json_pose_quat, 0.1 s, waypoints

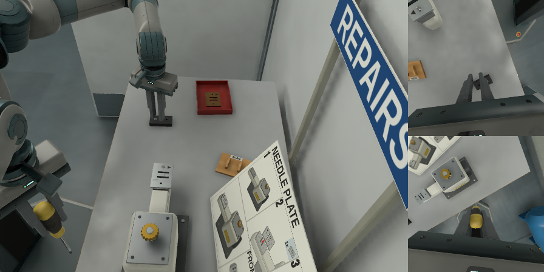R 397 -138 292, 0 0 -100, -42 -91 0, 29. L 408 352 107, 0 0 -100, -100 6 0, 19. Base. Camera 724 -343 870, -15 64 -75, 96 27 4
{"right": {"position": [0.397, -0.138, 0.292], "rotation": [0.000, 0.976, -0.218, 0.000], "gripper": 0.029}, "left": {"position": [0.408, 0.352, 0.107], "rotation": [0.001, 0.685, -0.728, 0.002], "gripper": 0.019}, "base": [0.000, 0.000, 0.000]}

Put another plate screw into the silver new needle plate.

{"right": {"gripper": 0.000}, "left": {"position": [0.379, 0.397, 0.076], "rotation": [0.003, 0.773, -0.635, 0.002]}, "base": [0.001, 0.000, 0.000]}
